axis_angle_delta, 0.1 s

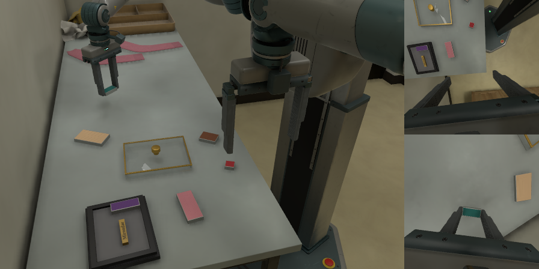R 400 -527 879, -1 0 -100, 95 30 -1, 55. L 386 184 1061, 0 1 -100, -94 34 0, 128. Base. Camera 820 553 1465, -50 -64 -58, -79 61 0

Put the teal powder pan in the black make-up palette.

right position: 2.2 5.2 0.6; rotation: 0.02 0.02 -1.00 3.5; gripper: 5.0
left position: 0.0 0.0 0.0
base: 0.0 0.0 0.0
